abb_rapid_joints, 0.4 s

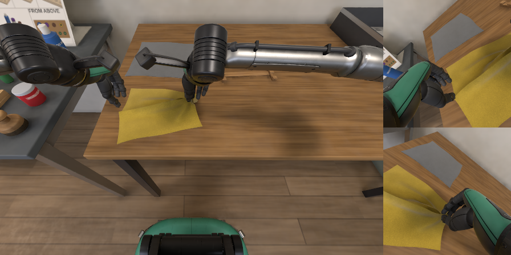R joints 101 32 -90 117 50 -82 89, 505 7 62, 0 9 -100, 100 1 1, 0, tips 15 42 123, 21 55 126, 4 55 125, -13 50 122, -27 52 110. L joints 120 73 -110 130 59 -62 66, 499 211 63, 0 -5 -100, -100 2 0, 25, tips 15 -27 125, 22 -68 127, 3 -68 126, -13 -70 123, -29 -71 111. Torso joints 161. Base. Head 0 43. Camera 181 0 387, 55 0 -83, 0 -100 0
T_ROB_R: MoveAbsJ [100.9,32.0,-90.0,116.7,50.4,-81.9,88.7], vmax, fine, tool0;
T_ROB_R: g_MoveTo 0.0;
T_ROB_R: Set_thumb [15.5,41.7,123.0];
T_ROB_R: Set_index [21.0,55.0,125.5];
T_ROB_R: Set_middle [4.2,54.7,124.7];
T_ROB_R: Set_ring [-12.5,49.7,121.9];
T_ROB_R: Set_little [-27.1,52.0,109.6];
T_ROB_L: MoveAbsJ [120.3,72.7,-110.1,129.7,59.3,-62.4,65.8], vmax, fine, tool0;
T_ROB_L: g_MoveTo 25.4;
T_ROB_L: Set_thumb [15.2,-27.4,125.1];
T_ROB_L: Set_index [21.7,-67.5,127.3];
T_ROB_L: Set_middle [2.8,-68.0,126.4];
T_ROB_L: Set_ring [-13.0,-69.6,123.0];
T_ROB_L: Set_little [-29.5,-70.9,111.1];
Set_torso [160.6];
Set_base [0.0,0.0,0.0];
Set_head [-0.1,42.9];

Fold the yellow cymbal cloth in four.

T_ROB_R: MoveAbsJ [100.0,33.5,-89.5,117.5,50.0,-79.9,89.1], vmax, fine, tool0;
T_ROB_R: Set_thumb [16.9,58.8,115.9];
T_ROB_R: Set_index [20.5,43.5,121.2];
T_ROB_R: Set_middle [4.3,50.2,122.6];
T_ROB_R: Set_ring [-12.5,50.5,121.9];
T_ROB_R: Set_little [-27.0,52.0,109.6];
T_ROB_L: MoveAbsJ [121.1,70.9,-111.5,130.5,57.8,-63.7,68.3], vmax, fine, tool0;
T_ROB_L: g_MoveTo 55.9;
T_ROB_L: Set_thumb [15.5,-11.2,124.3];
T_ROB_L: Set_index [20.7,-82.5,125.3];
T_ROB_L: Set_middle [3.8,-82.0,125.4];
T_ROB_L: Set_ring [-12.7,-82.5,121.4];
T_ROB_L: Set_little [-27.9,-84.4,109.3];
Set_base [0.1,0.1,0.0];
